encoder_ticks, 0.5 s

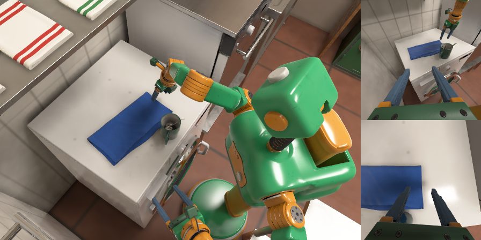R joints 131 -5 122 119 75 42 -41, 304 -390 925, 18 -19 -96, -86 -50 -6, 57. L joints 114 70 -104 124 124 -38 154, 366 49 1054, 30 -80 -53, -94 -35 0, 60. Torso joints 769. Camera 424 212 1837, -17 -45 -88, -97 21 8
3540,1986,3436,3401,2898,2520,1582,57,3346,2844,869,3464,3456,1619,3795,60,769

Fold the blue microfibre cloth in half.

3503,2012,3539,3452,3164,2388,1389,47,3346,2844,869,3464,3456,1619,3795,60,769
